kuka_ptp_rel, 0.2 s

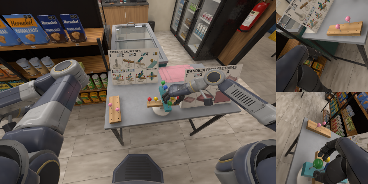R joints 70 76 -90 103 108 -66 -53, 413 -186 1032, 1 6 -100, 17 98 6, 35, tips 15 22 124, 24 72 125, 6 72 125, -10 40 65, -21 40 59. L joints 10 86 98 101 -63 -113 -142, 335 437 1021, -1 0 -100, -84 55 1, 96, tips 15 12 123, 21 -106 124, 4 -106 125, -13 -107 122, -28 -104 102. Torso joints 663. Base. Head 0 52. Camera 109 0 1517, 61 0 -79, 0 -100 0

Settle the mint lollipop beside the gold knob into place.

R: PTP_REL {A1 0.30, A2 2.00, A3 3.39, A4 0.23, A5 2.35, A6 -2.74, A7 1.04}
R: GRIP(35.1)
